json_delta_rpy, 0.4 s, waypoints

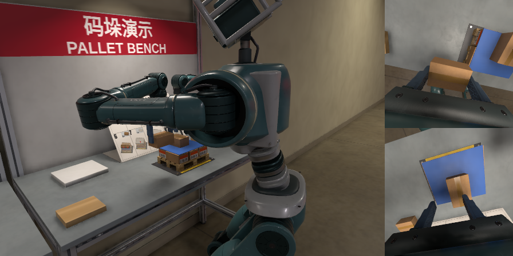R 357 -235 149, 0 0 -100, 41 91 0, 63. L 345 -24 168, 0 0 -100, -37 -93 0, 82. Base. Camera -126 771 444, 38 -89 -26, -92 -39 -4

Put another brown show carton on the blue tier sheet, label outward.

{"right": {"position": {"x": 0.3, "y": -0.1, "z": -0.1}}, "left": {"position": {"x": 0.3, "y": -0.2, "z": 0.1}, "grip": 0.69}, "base": {"forward": -2.1, "left": -48.3, "turn_left": -2.6}}
